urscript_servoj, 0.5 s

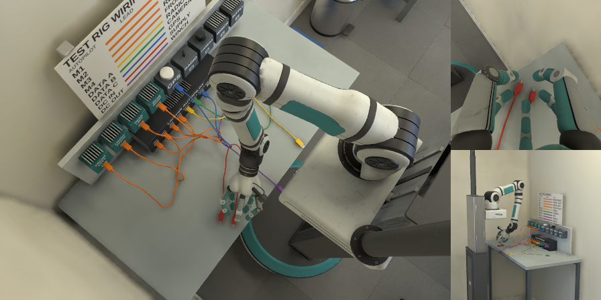R joints -20 66 130 -82 -50 88, 231 266 929, -32 68 -65, 95 22 -24, 52, tips 0 -34 146, 32 -10 146, 19 28 146, -20 28 146, -32 -11 147. Torso joints 918. Base. Camera 192 420 2126, 16 -24 -96, -79 -61 2
servoj([-0.3544, 1.1477, 2.2644, -1.4225, -0.8671, 1.5301])
rq_move(171)
set_thumb([0.000, -0.034, 0.146])
set_index([0.032, -0.010, 0.146])
set_middle([0.019, 0.028, 0.146])
set_ring([-0.020, 0.028, 0.146])
set_little([-0.032, -0.011, 0.147])
set_torso([0.918])
set_base([0.000, 0.000, 0.0000])

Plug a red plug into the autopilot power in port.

servoj([-0.3648, 1.1629, 2.2550, -1.4177, -0.8723, 1.5195])
rq_move(172)
set_middle([0.020, 0.028, 0.146])
